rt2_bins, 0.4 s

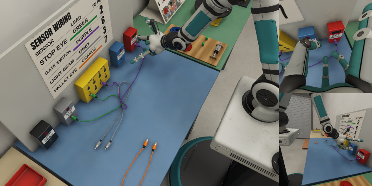R 638 -136 142, 81 -12 -57, -56 -44 -70, 42, tips 0 -29 147, 113 -37 129, 17 23 147, -17 24 147, -113 -37 129. Base. Camera 207 618 958, 30 -49 -82, -86 -51 -1

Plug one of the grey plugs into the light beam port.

0 109 165 141 109 151 144 187 128 128 128 128 128 128 128 128 128 128 128 128 128 128 128 128 128 128
